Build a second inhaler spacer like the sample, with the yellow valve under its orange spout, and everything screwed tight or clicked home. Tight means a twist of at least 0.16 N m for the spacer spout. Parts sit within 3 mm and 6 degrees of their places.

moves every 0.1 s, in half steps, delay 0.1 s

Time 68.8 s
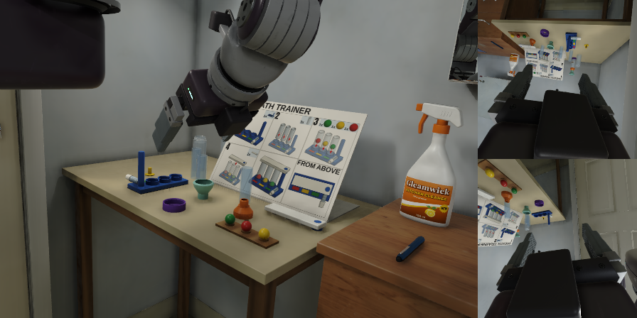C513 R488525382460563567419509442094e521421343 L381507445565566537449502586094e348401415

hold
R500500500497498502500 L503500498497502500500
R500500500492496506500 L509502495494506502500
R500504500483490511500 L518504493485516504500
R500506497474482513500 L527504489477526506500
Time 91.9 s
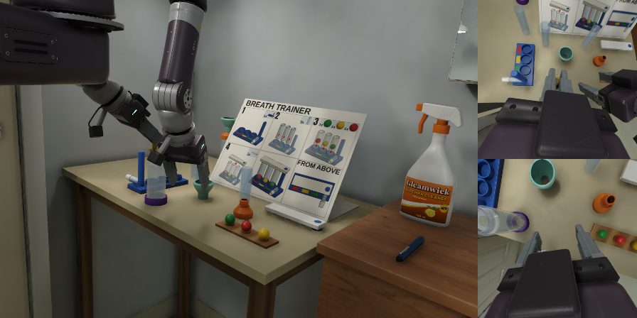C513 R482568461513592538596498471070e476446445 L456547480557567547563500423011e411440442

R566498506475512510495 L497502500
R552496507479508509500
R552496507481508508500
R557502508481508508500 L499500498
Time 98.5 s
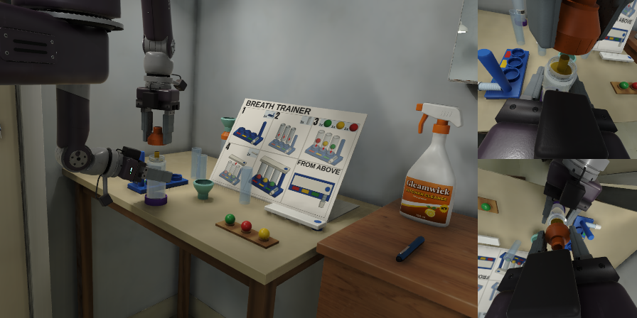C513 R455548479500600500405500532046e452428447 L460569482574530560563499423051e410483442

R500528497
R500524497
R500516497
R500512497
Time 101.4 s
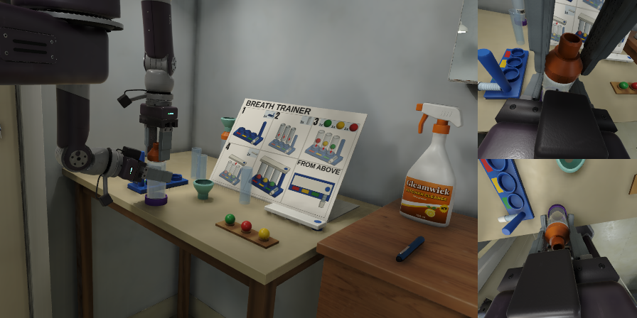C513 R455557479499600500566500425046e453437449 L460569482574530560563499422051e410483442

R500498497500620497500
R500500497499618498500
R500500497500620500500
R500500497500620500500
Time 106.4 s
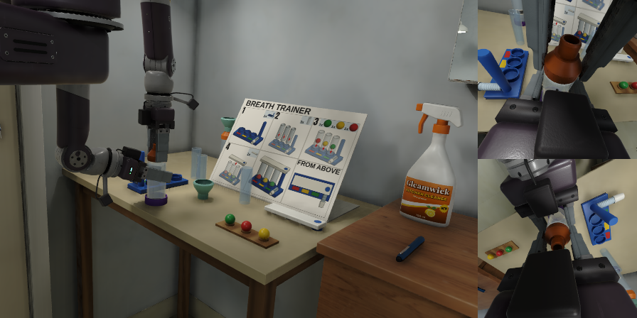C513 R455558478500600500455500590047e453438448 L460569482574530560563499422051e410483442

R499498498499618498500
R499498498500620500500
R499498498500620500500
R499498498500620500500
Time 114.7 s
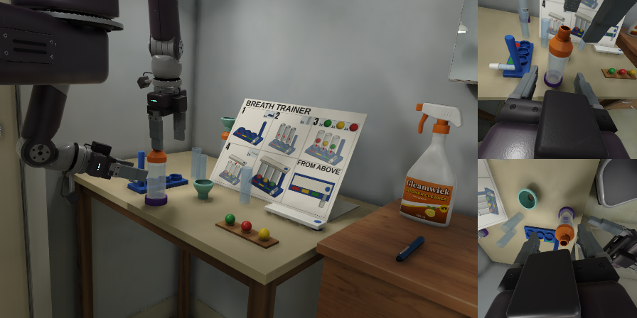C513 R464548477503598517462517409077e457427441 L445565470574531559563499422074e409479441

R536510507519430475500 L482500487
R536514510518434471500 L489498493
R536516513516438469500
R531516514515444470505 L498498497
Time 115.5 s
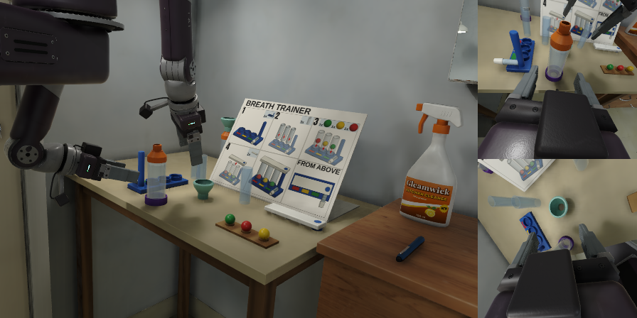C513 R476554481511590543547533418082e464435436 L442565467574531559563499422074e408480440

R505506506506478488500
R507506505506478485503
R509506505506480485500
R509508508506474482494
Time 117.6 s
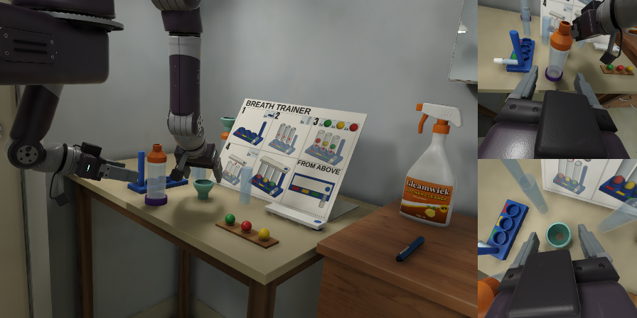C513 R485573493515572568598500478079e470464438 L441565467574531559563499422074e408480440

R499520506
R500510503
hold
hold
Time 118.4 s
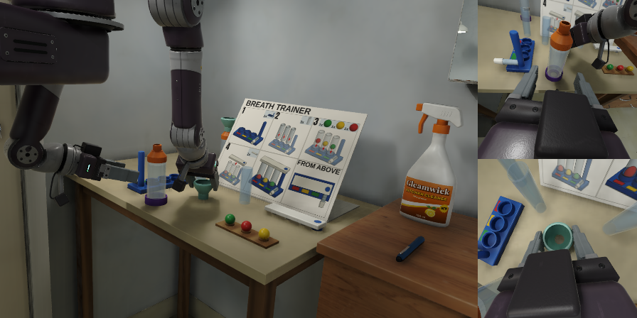C513 R485578495514572568598500479057e471470439 L441565467574531559563499422074e408480440

R497498500500500500490
R499498498500500500490
hold
hold
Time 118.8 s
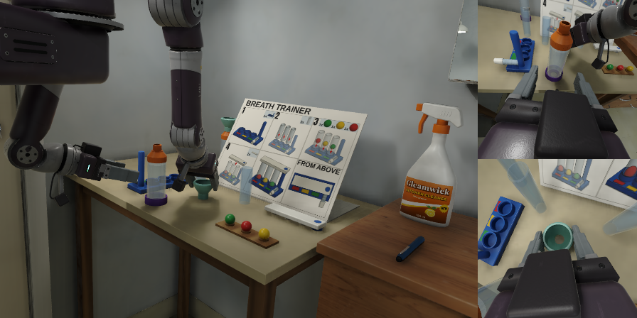C513 R485578495515572568598500479057e471470439 L441565467574531559563499422074e408480440

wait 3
R499492498
R499484498
R496466495
R494448492
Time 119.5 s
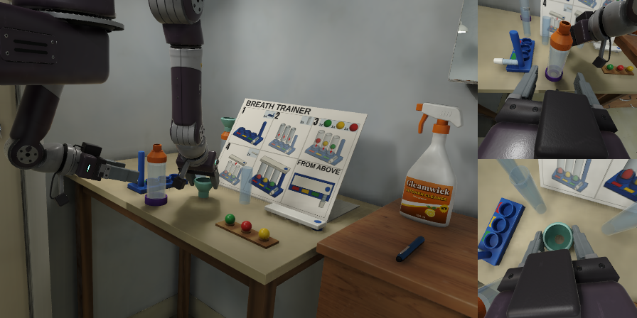C513 R485576495515572568598500479057e471468439 L442565467574531559563499422074e408480440

R491426489500502500500
R488414484
R481406482
R473404478
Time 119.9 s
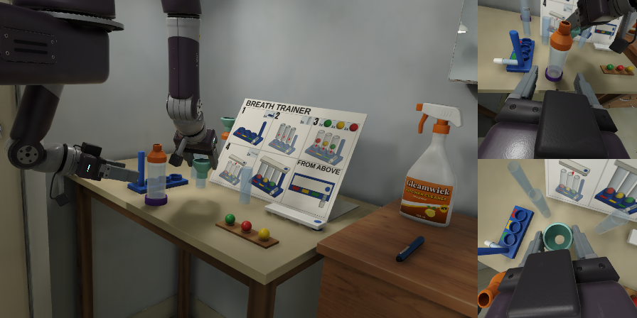C513 R483560492515572568597500478057e469454437 L442565467574530559563499422074e408480440

R460408476500498500500
R447414475500494500500
R432426472500490500500
R421440468500486500500
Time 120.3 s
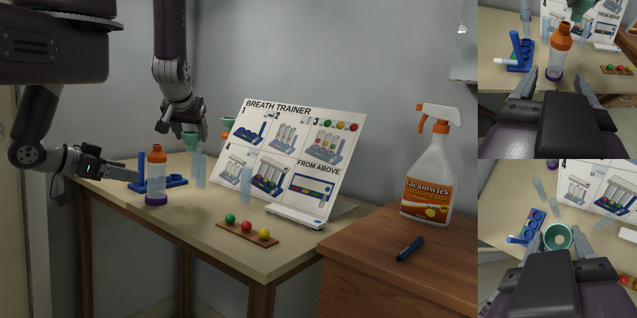C513 R474541487514572568598500480057e463435432 L442565467574530559563499422074e408480440

R418462471500484500500
R423484477500484500500
R442500485500486500500
R463506491501490502500
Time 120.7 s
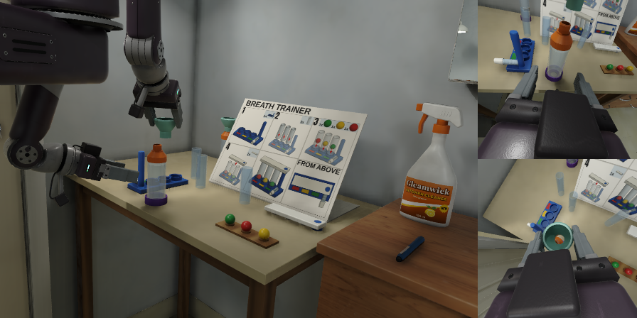C513 R459535481507572569600499490057e454426427 L441565467574530559563499422074e408480440

R482510497
R493508498
R497506500
hold
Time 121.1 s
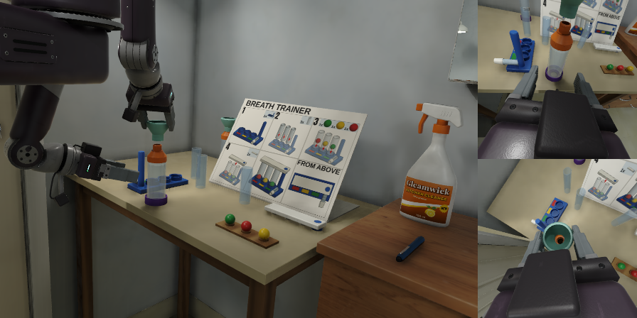C513 R455537481505572570600500493057e452427428 L441565467574531559563499422074e408480440

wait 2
R499500498
hold
R498502497
R496504495
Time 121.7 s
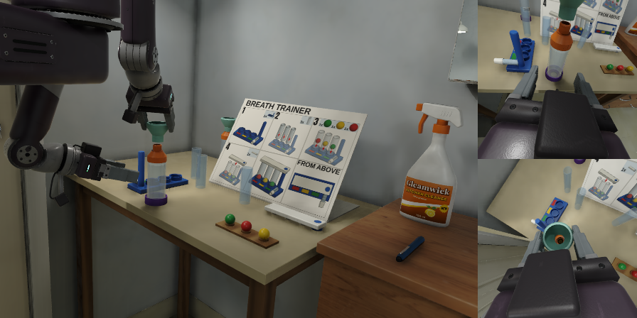C513 R455538481505572570600500493057e452428429 L441565467574531559563499422074e408480440

R496508495499500498500
R498510497
R499514498
R499516498
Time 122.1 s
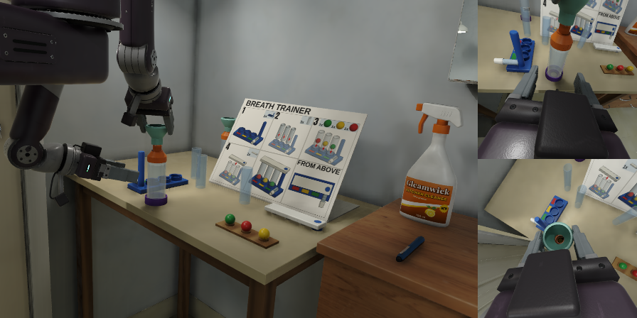C513 R455540481505572569600499493057e451430429 L441565467574531559563499422074e408480440

R499516498
R499514498
R499510498
R500506497
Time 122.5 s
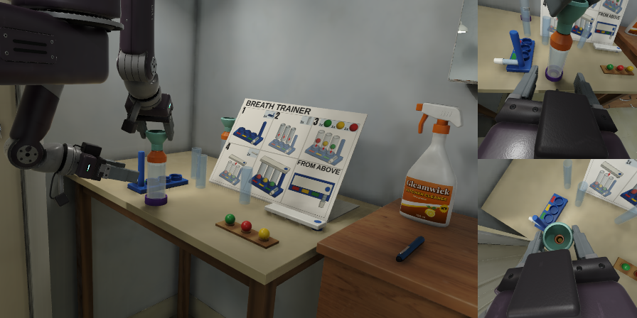C513 R455543481505572569600499493057e451433431 L441565467574531559563499422074e408480440

R500506497
hold
R499504498
R499500498
R498494497
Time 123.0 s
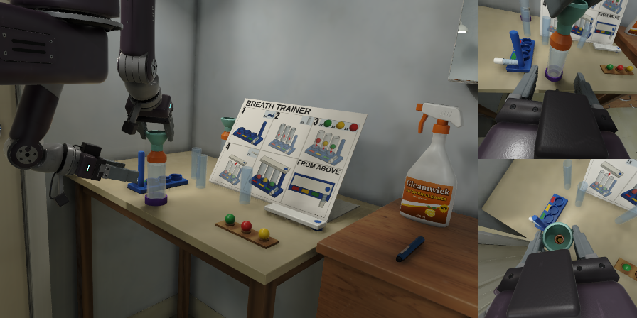C513 R455543481505572570600500493057e452434431 L441565467574531559563499422074e407480440

R498490497
R499486498
R500488497
hold
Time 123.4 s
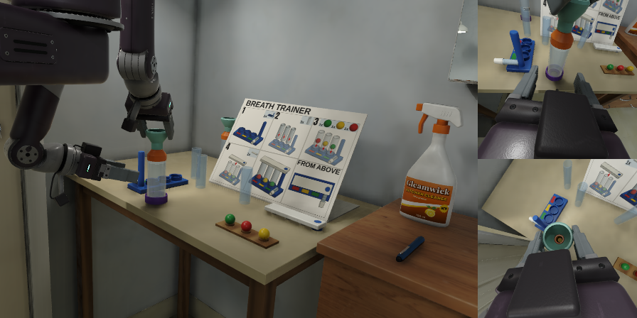C513 R455542481505572569600500493057e451432430 L441565467574531559563499422074e408480440

hold
hold
R497500500
hold
R499504498
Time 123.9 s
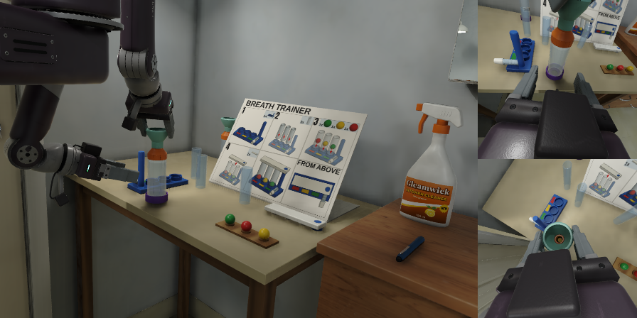C513 R455542481505572569600500493057e451432430 L441565467574531559563499422074e408480440

R498506497
R498506497
R499504498501500502523
hold
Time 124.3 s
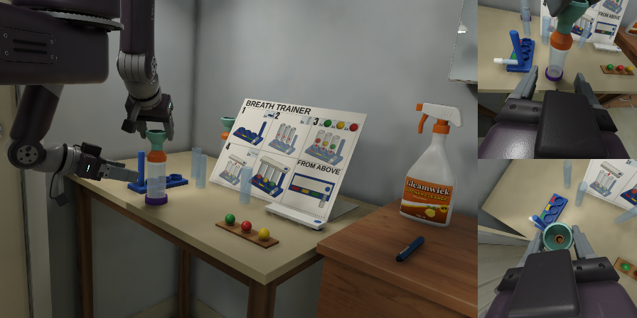C513 R455543481505572569600500493057e451433431 L441565467574531559563499422074e408480440

hold
hold
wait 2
R498494491
R498488484
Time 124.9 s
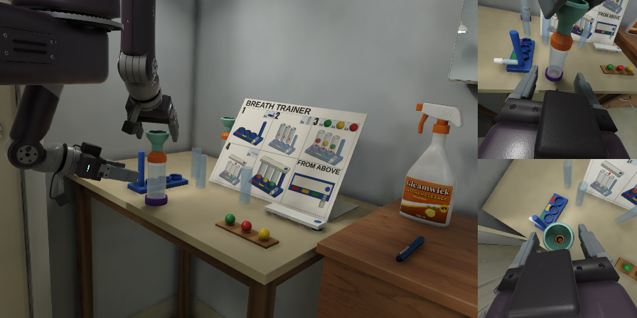C513 R455543481504572569600500493080e452433431 L441565467574531559563499422074e408480440

R497480474
R495474465
R495468458
R495464458
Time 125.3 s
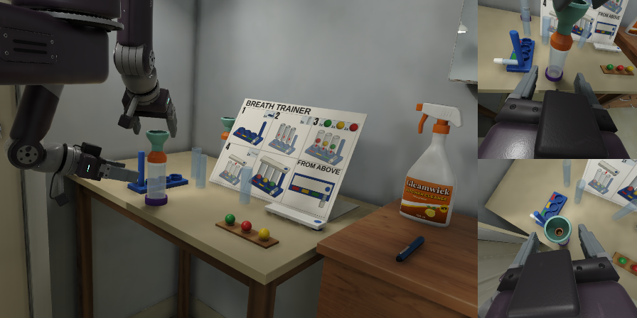C513 R455539475504572569600500493080e452429428 L441565467574531559563499422074e408480440

R497458464
R500454474
R500460487
R499470496
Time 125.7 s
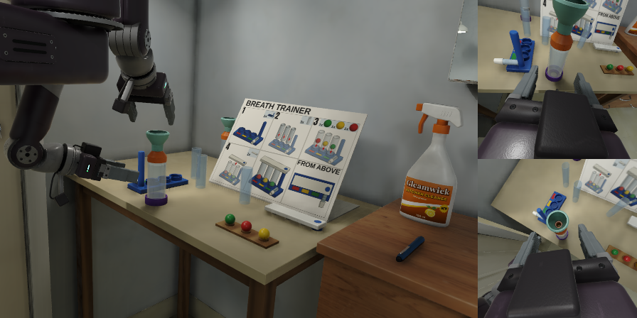C513 R455530468504572570600500493080e451421422 L441565467574530559563499422074e407480440

R499482498
R499494498
hold
hold
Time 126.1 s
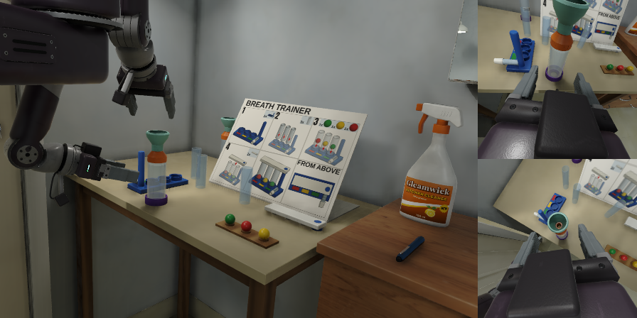C513 R455527468504572569600500493080e451417419 L441565467574531559563499422074e407480440

hold
hold
hold
hold
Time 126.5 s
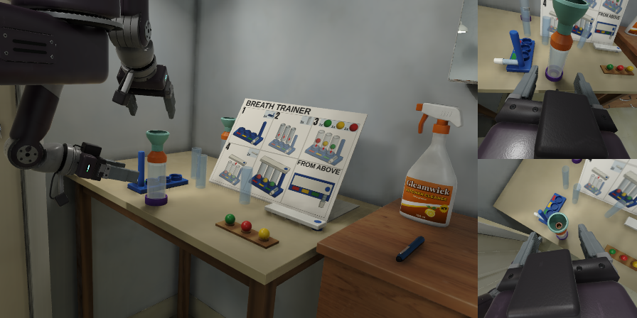C513 R455527468504572569600500493080e451417419 L441565467574531559563499422074e408480440

hold
hold
hold
hold
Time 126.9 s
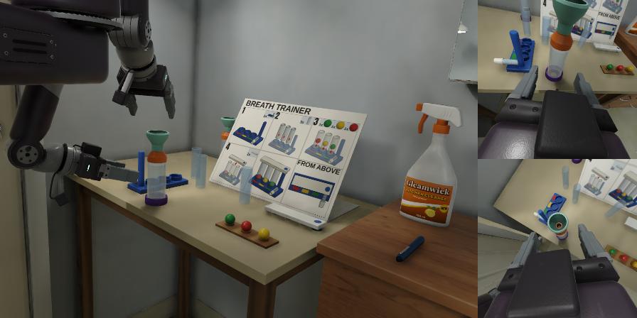C513 R455527468504572569600500493080e451417419 L441565467574531559563499422074e408480440

done
